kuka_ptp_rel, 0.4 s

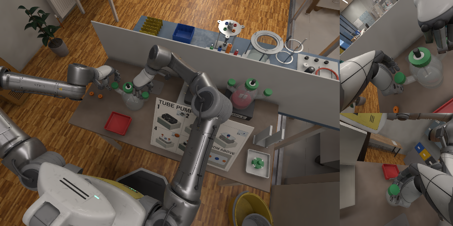R joints 109 28 -112 69 -15 72 76, 563 85 153, -1 -1 -100, -75 66 0, 27, tips 15 28 134, 25 72 135, 7 70 135, -11 47 60. L joints 120 85 -124 139 58 -50 84, 559 260 164, 0 0 -100, -100 10 0, 44, tips 14 -20 134, 26 -81 136, 7 -81 135, -11 -44 71. Torso joints 653. Base. Camera 185 -205 931, 38 16 -91, 35 -94 -2

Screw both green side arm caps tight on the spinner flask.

R: PTP_REL {A1 0.03, A2 -0.07, A3 0.00, A4 0.03, A5 -0.01, A6 -0.08, A7 0.07}
R: GRIP(12.0)
L: PTP_REL {A1 -1.40, A2 -3.19, A3 1.13, A4 1.22, A5 -1.71, A6 -8.90, A7 14.77}
